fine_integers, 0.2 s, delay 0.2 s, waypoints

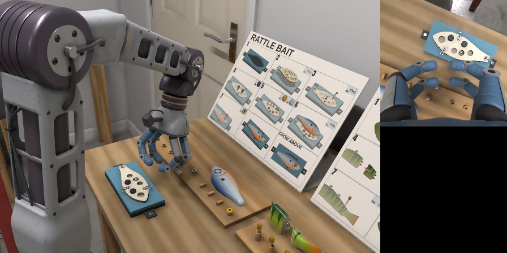R 589 160 54, -33 -14 -93, -41 91 0, 21, tips 18 -18 131, 18 18 130, -18 18 130, -18 -18 130. Camera 292 -506 589, 43 75 -50, 87 -49 0
58850,15972,5441,5771,-27231,1012,2053,1844,-1818,13054,1842,1835,13024,-1842,1794,13048,-1842,-1829,13042

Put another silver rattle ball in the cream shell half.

64201,15259,5123,1863,-26866,353,1941,1845,-1803,13131,1842,1846,13017,-1842,1856,13046,-1842,-1796,13042
